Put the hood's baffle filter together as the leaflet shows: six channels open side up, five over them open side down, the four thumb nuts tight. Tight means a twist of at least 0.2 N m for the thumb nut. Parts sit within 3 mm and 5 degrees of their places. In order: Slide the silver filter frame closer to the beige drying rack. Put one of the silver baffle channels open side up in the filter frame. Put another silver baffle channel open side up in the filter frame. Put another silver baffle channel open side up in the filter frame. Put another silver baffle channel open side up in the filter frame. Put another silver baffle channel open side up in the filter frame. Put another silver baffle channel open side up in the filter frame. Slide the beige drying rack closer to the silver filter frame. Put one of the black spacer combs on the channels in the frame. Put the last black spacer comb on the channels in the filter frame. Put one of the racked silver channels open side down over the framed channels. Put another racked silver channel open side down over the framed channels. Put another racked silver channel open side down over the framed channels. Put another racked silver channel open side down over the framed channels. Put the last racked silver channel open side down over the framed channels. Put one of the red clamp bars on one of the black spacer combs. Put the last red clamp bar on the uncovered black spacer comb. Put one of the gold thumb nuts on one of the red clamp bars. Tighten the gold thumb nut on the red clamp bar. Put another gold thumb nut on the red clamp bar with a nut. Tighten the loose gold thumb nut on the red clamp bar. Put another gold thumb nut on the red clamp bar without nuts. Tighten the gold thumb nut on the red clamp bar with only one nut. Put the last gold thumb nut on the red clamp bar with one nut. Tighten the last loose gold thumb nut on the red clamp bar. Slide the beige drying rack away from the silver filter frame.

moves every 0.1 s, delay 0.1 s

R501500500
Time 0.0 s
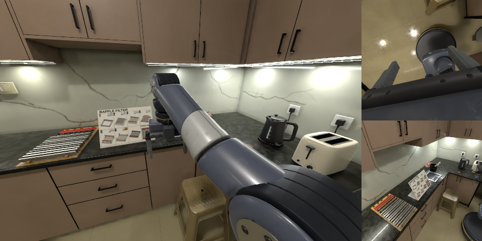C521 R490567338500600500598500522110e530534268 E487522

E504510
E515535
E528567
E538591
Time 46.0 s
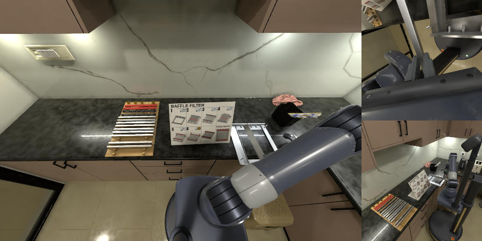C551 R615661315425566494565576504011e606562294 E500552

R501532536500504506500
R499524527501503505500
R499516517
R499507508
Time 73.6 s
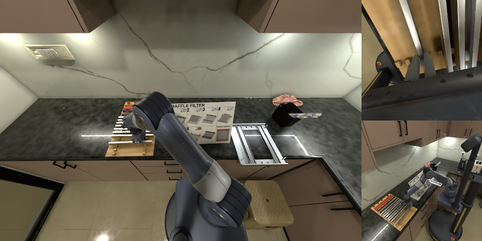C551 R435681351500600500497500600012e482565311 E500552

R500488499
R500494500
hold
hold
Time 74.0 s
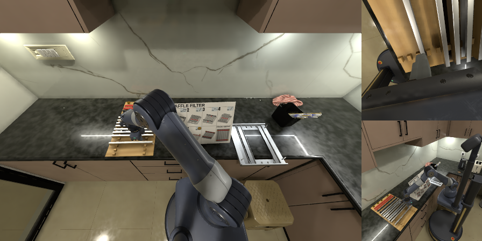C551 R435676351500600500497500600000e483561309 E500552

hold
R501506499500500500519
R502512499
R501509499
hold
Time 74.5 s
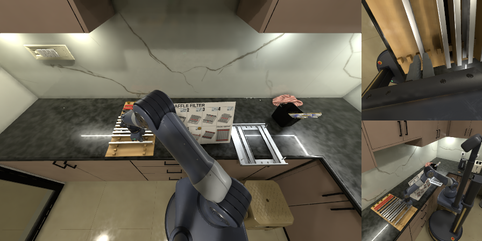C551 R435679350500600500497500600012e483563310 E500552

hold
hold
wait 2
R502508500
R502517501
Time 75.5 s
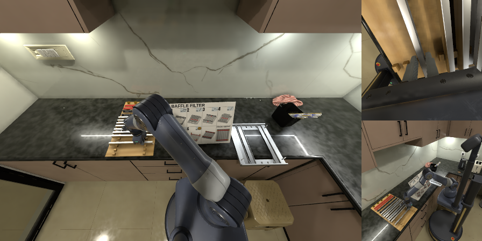C551 R435688351500600500497500600019e480568312 E500552

hold
R501499500500500500481
hold
hold
hold
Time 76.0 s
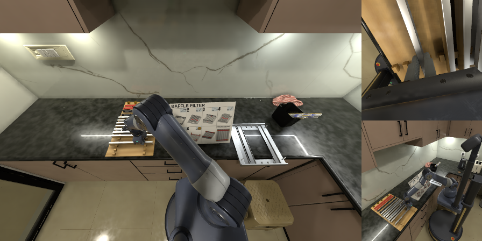C551 R435688351500600500497500600012e480568313 E500552

R500498499
R501492499
R501485499
R501479499
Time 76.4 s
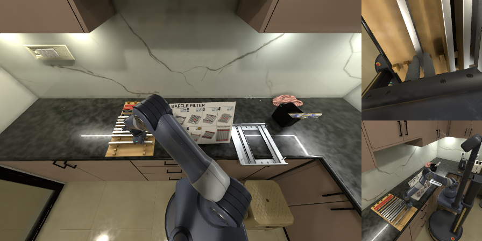C551 R435687351501600500497500600011e481567312 E500552

R501475498
R501479499
R501487499
R501494500
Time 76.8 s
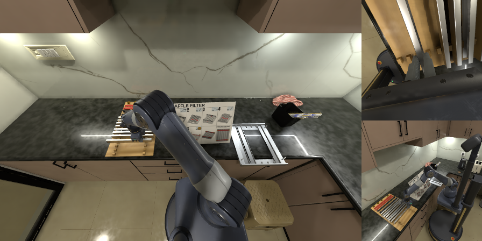C551 R435678351501600500497500600011e483562310 E500552

hold
R501499500500500501500
hold
hold
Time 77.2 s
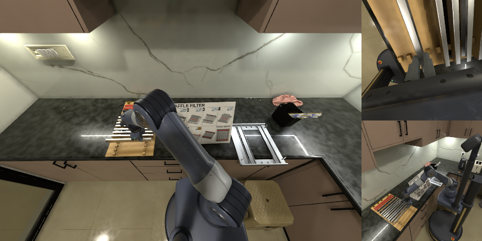C551 R436677351500600500497500600011e484561310 E500552

R509492498503501500500
R519483497505502500500
R531473496508503501500
R539466496511504500500
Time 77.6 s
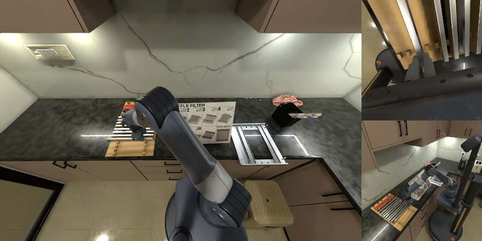C551 R439673350500600504498496600011e487557307 E500552

R543463496512504500500
R543464496511505499500
R545463496511506499500
R544464496511506499500
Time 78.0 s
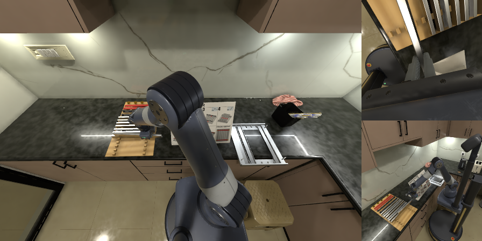C551 R457658349501598521505479598011e501540297 E500552

R544463496511507498500
R543462496511508498500
R543463497511509498500
R545464497511510497500
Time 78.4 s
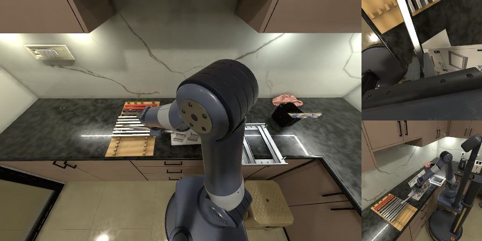C551 R476642347505593536514463592011e517529284 E500552

R546466498510511497500
R547467498510511497500
R549468498510512496500
R550471498510513496500
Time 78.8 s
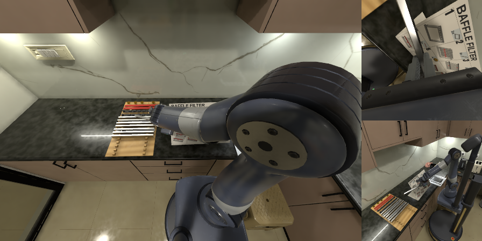C551 R495627346515586549526449582011e532524270 E500552

R551474499509515495500
R552477500508515495500
R556479501508516495500
R559481501507517495500
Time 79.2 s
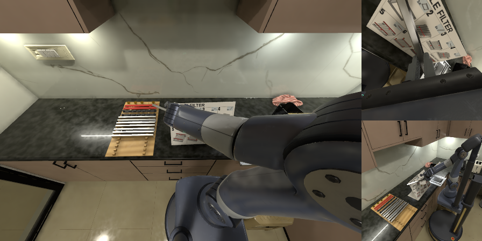C551 R517616346531578555538437568011e542523258 E500552

R557484500506518494500
R556487499506518494500
R557490499505518495500
R559492499504519495500
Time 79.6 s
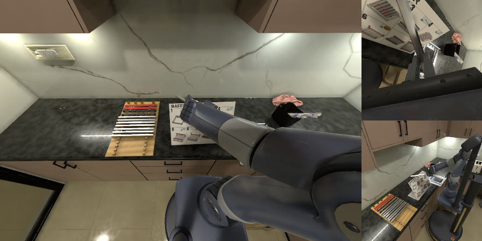C551 R542610346550569552548428550011e545524251 E500552

R559495499503519495500
R558497500503519495500
R558499500502518495500
R559502500502518496500
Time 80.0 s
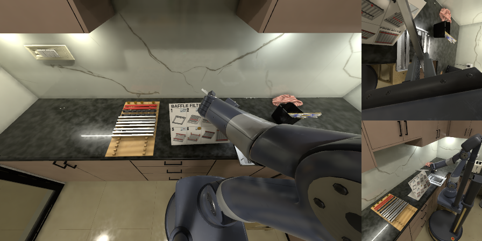C551 R567607345567563539555422531011e541523253 E500552

R558506498501517497500
R557511497501516497500
R555517496501514498500
R552523495500512498500
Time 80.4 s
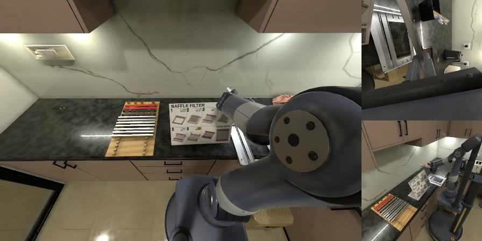C551 R589609344577560524557420518011e540523266 E500552

R548529493500510498500
R542534493500508499500
R539538494500507500500
R536541494500505500500
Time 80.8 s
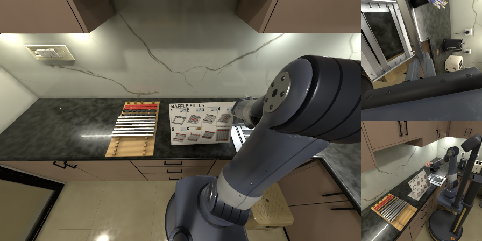C551 R613623341581558509557418507011e547526282 E500552

R534544494500504499500
R532545493500503499500
R530546493500502500500
R529546493500502500500
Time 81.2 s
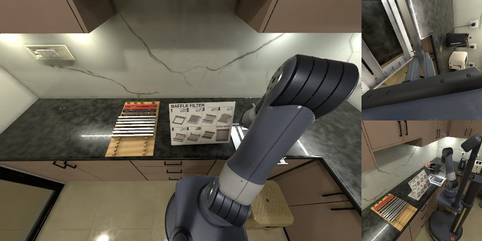C551 R628641338582557504557418503011e560534300 E500552

R528549494
R526548495
R524547494
R521543493
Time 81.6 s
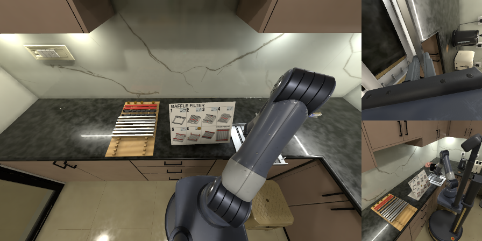C551 R640662336582557502557418502011e576548312 E500552

R516532495501501500500
R510520497
R504510498500500500500
hold
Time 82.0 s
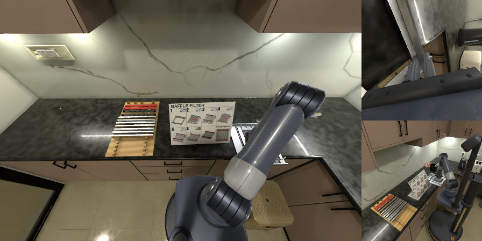C551 R647675334582557502557418501011e586560318 E500552

hold
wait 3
R499499500
R498499500
hold
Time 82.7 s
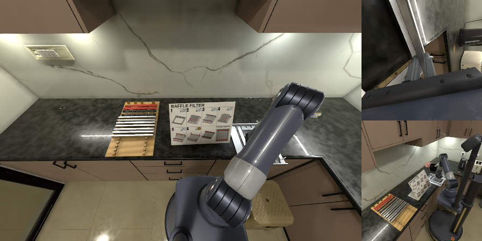C551 R647677334582557502557418501011e587561318 E500552

hold
hold
R500506499501500499500
R500514499501500498500
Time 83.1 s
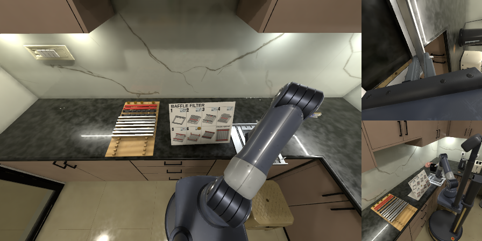C551 R647677334582557502557418501011e587561318 E500552

R500521499500500498500
R500523500500500498500
R500521500
R500516499
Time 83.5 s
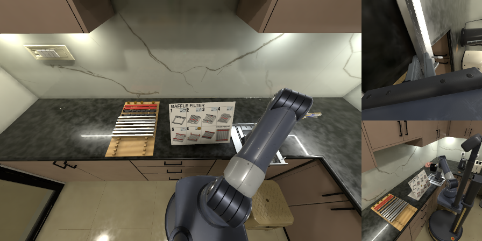C551 R647685334583555502555417501011e590570323 E500552

R500509499
hold
hold
hold
R501500500500500500514
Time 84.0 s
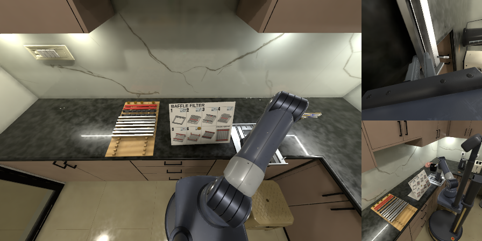C551 R647690333584555502555416501011e592574325 E500552

R501500500500500500510
hold
R500499499
R500500499500500504500
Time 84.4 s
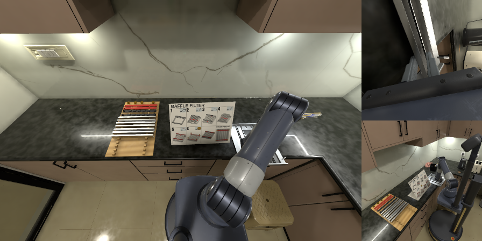C551 R647690334584555502555416501021e592574324 E500552

R501502499500500512500
R500502499500500515500
R496502499500500512500
R492499499500500507500
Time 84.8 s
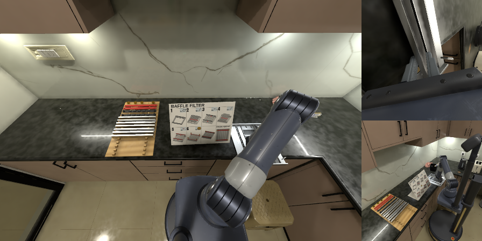C551 R647691333574567502567426501021e592569320 E500552

R491494498499500504500
R491484496498501503500
R492470494497503503500
R494466493497503503500
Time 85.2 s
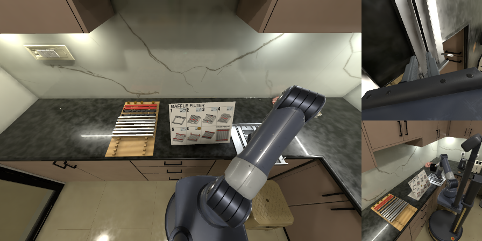C551 R644686332569572499572431502021e590564318 E500552

R496475495498502503500
R498486498498502502500
R499494499499501500500
hold
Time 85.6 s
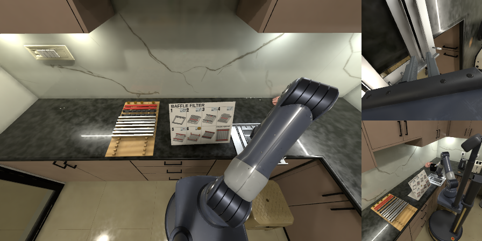C551 R642677331567574495575433502021e584554313 E500552

hold
hold
R488498501500498502503
R475496502500496503500
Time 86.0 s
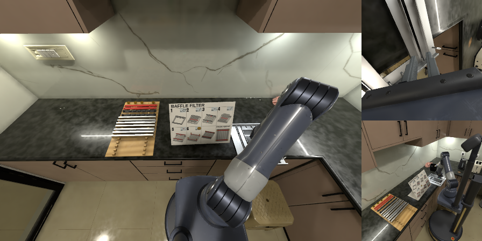C551 R642677331567574495574433502021e584554312 E500552

R461494503500494505496
R451494504500492507500
R445494505500490508500
R443495504500489508500
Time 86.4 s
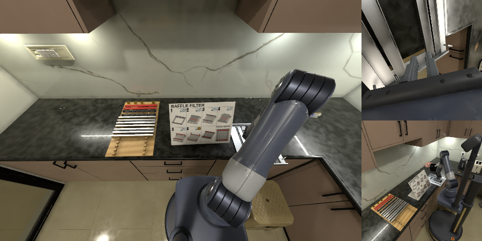C551 R623674333560580502579440510020e576548312 E500552

R444495503499489508500
R444496504499489508500
R445498505499488508500
R445498505498487508500
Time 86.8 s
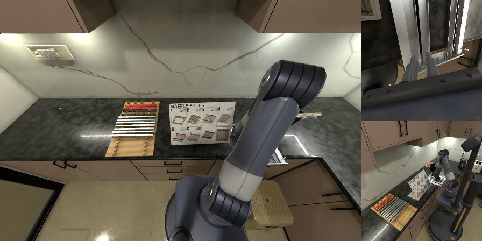C551 R599672335550586510582449525020e563541310 E500552

R445498505498487508500
R444498505498487508500
R444498504498487507500
R443498502497487506500
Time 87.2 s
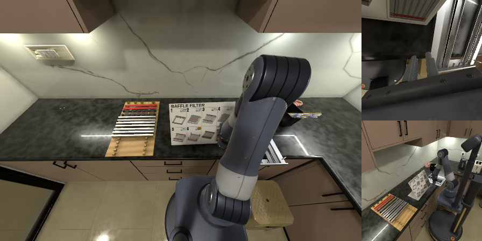C551 R575671337538591516581459542020e550536307 E500552

R444499502497487506500
R445500502497487506500
R445500503497487505500
R445499503497487505500
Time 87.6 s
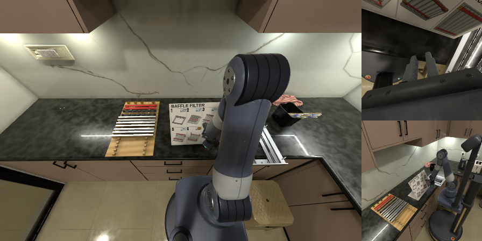C551 R550671338528594518574467559020e537534305 E500552

R444498503497486505500
R444498504497487504500
R444499504497487504500
R443499503497486504500
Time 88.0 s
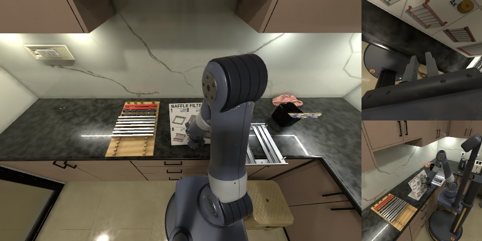C551 R526670339519596519562474574020e526534302 E500552

R445499503496486504500
R444499503496486504500
R444500505496486503500
R445501506496486503500
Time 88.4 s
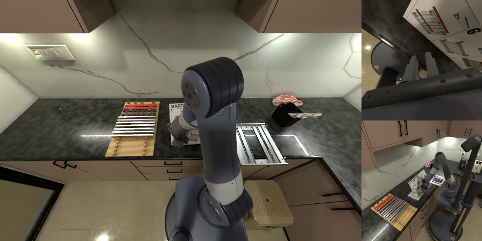C551 R501670340511598516546480587020e516535300 E500552

R446503509496487503500
R447503511496487503500
R448504515495487503500
R449504518495487502500
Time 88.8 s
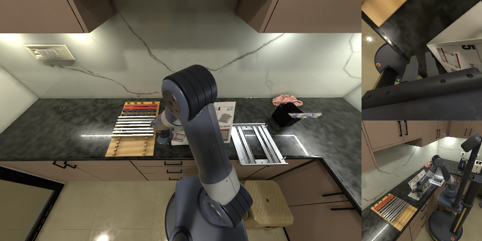C551 R478671345505599512528487595020e506540302 E500552

R450506521496488502500
R451508522497489502500
R453509523496490501500
R455510522496491501500
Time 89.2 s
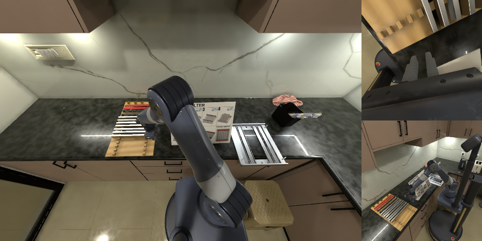C551 R458674353502600507513493599020e495551309 E500552

R458511522497492502500
R461511521498493501500
R472508515498495501500
R482504510499497501500
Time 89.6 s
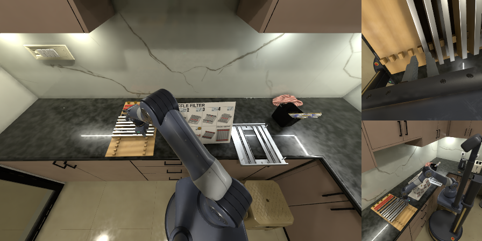C551 R438679363501600501500499600020e485565316 E500552

R493501505
R498500501
hold
R501499500
hold
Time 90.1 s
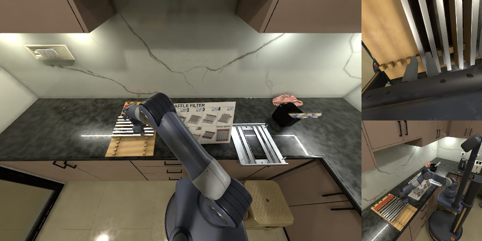C551 R434680365500600500498500600020e483571317 E500552

hold
R502499499
hold
R502498500
hold
R501499499
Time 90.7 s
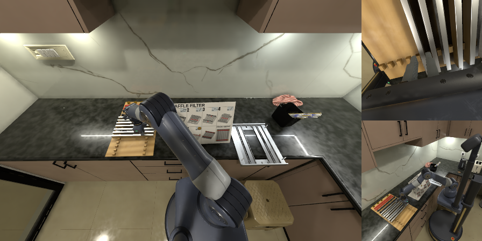C551 R435680365500600500498500600020e483570317 E500552

hold
R501504499
R502513499500499500500
R502518499
